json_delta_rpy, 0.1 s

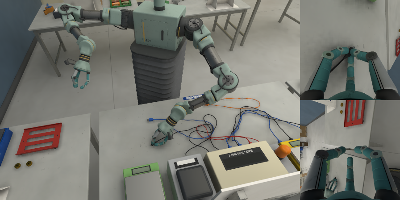R 502 -334 224, 74 0 -67, -67 0 -74, 27, tips 0 -21 146, 19 11 147, -18 11 147. L 577 180 16, 59 -40 -71, 59 -39 71, 7, tips 0 9 146, 12 -4 147, -12 -4 147. Base. Camera 1026 374 934, -60 -28 -75, -38 92 -4

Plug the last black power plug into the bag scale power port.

{"left": {"position": {"x": -0.2, "y": 0.1, "z": 8.1}, "grip": 0.00, "thumb": {"thumb_x": 0.0, "thumb_y": -1.3, "thumb_z": -0.2}, "index": {"index_x": -1.9, "index_y": 1.1, "index_z": -1.0}, "middle": {"middle_x": 1.1, "middle_y": 0.1, "middle_z": -1.0}}}
